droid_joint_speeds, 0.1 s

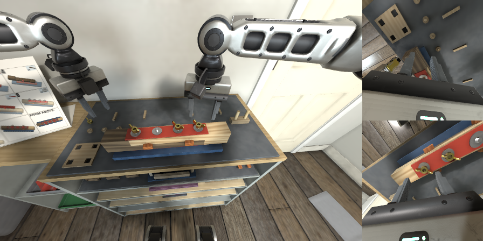R joints 104 27 -93 103 102 -90 86, 409 -68 161, 1 0 -100, 18 98 0, 60. L joints 126 54 -123 105 110 -83 97, 429 269 165, 0 0 -100, 81 -59 0, 38. Torso joints 405. Base. Head 0 45. Camera 121 0 420, 71 0 -71, 0 -100 0

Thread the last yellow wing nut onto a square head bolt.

[-0.09, 0.06, 0.11, -0.04, -0.07, -0.08, -1.80, 0.74, -0.44, 0.16, 0.06, -0.68, -0.23, 0.05, -0.73, 0.66, 0.001, 0.000, 0.000, 0.00, 0.00, 0.00]
